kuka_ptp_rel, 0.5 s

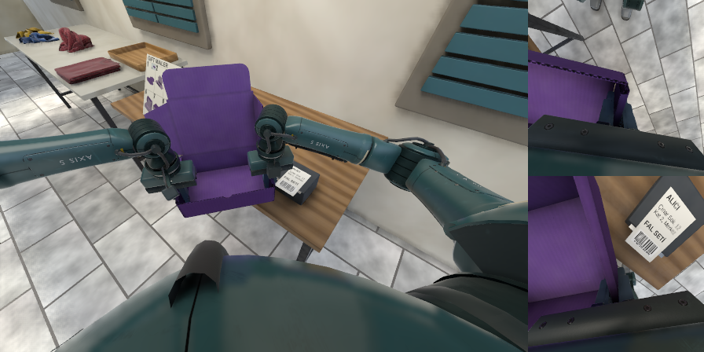R joints 60 32 -67 100 -114 100 -118, 449 -124 918, 0 0 -100, -1 -100 0, 9. L joints 87 33 -102 99 -95 77 -114, 453 121 921, 0 0 -100, 2 100 0, 9. Torso joints 438. Base. Head -14 49. Camera 105 -19 1363, 64 -16 -75, -25 -97 0

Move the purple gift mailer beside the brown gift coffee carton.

R: PTP_REL {A1 0.04, A2 -0.15, A3 -0.05, A4 -0.23, A5 -0.02, A6 0.01, A7 -0.06}
R: GRIP(0.0)
L: PTP_REL {A1 -0.06, A2 0.02, A3 0.00, A4 -0.17, A5 0.04, A6 -0.05, A7 -0.19}
L: GRIP(4.3)
SET_base({forward 4.1, left 9.1, turn_left -0.67})
